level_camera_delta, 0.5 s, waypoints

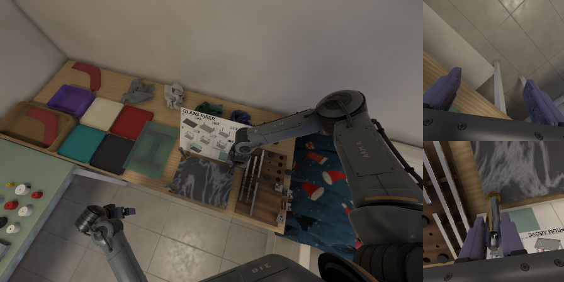R 121 826 202, 0 100 0, -95 0 32, 24. L -420 825 -37, 0 100 0, -96 0 -30, 94. Base. Head -17 68. Camera 987, 0 92 38, 100 0 0

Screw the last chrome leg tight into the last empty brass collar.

R500508501500500500489 L500500500 B500500500
